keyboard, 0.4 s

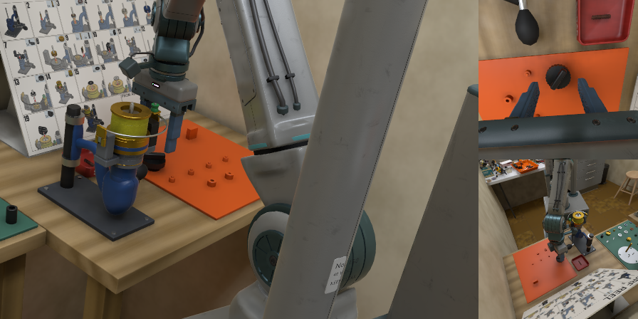R -55 499 1102, 0 100 -1, -79 0 61, 56. Camera 564, 8 42 90, 98 -19 0

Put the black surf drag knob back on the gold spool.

> f4
